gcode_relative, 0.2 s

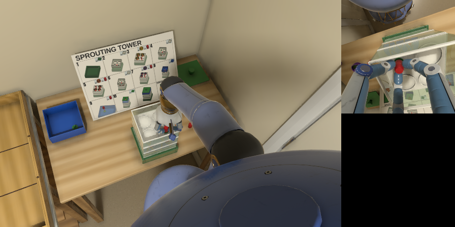R 340 9 177, 0 0 -100, 74 68 0, 17, tips 0 -15 146, 15 9 146, -15 9 146. Base. Camera -35 242 1047, 42 -27 -86, -41 -91 9

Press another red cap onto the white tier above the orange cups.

G91 G1 X-0.5 Y-0.1 Z9.3 A0.0 B0.0 C0.0 S17.9
